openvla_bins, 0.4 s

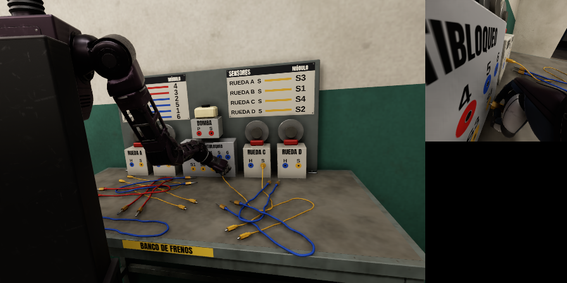R 51 144 1120, 22 69 69, 96 -1 -29, 0, tips 10 31 89, 15 48 93, 5 38 53, -9 36 47, -18 35 42. Base. Camera 423, -7 -97 -22

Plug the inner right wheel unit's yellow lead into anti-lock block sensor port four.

128 130 125 128 128 128 0 127 124 131 127 132 132 128 128 128 128 128 128 128 128 128 128 128 128
